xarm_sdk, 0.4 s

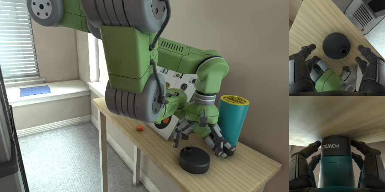R 551 -147 29, 61 -50 -61, 64 77 0, 75, tips 18 -48 147, 18 42 147, -18 42 147, -18 -44 147. L 398 -140 74, 0 0 -100, -63 78 0, 109, tips 18 62 147, 18 -63 146, -18 -62 146, -18 62 147. Base. Camera -41 -446 420, 55 76 -35, 82 -57 5
right.set_servo_cartesian([551.3, -146.8, 28.7, 179.6, 52.1, 140.0])
right.set_gripper_position(503)
right.move_thumb(18.4, -48.4, 146.9)
right.move_index(18.4, 42.2, 146.7)
right.move_middle(-18.4, 41.6, 147.1)
right.move_ring(-18.4, -44.3, 147.0)
left.set_servo_cartesian([397.6, -139.7, 74.4, 179.9, -0.1, -141.1])
left.set_gripper_position(734)
left.move_thumb(18.2, 62.3, 146.7)
left.move_index(18.4, -62.6, 146.5)
left.move_middle(-18.4, -62.3, 146.4)
left.move_ring(-18.4, 62.4, 146.7)
base.move(0.0, 0.0, 0.0)

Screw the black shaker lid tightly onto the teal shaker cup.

right.set_servo_cartesian([551.3, -146.7, 28.6, 179.7, 52.1, 140.1])
right.set_gripper_position(488)
right.move_thumb(18.4, -48.6, 146.9)
right.move_index(18.4, 39.3, 146.7)
right.move_middle(-18.4, 39.2, 147.0)
right.move_ring(-18.4, -38.7, 146.9)
left.set_servo_cartesian([397.7, -140.8, 64.6, 179.9, -0.1, -141.1])
left.move_thumb(18.2, 62.3, 146.1)
left.move_index(18.4, -61.8, 146.5)
left.move_middle(-18.4, -62.6, 146.3)
left.move_ring(-18.4, 62.8, 146.4)
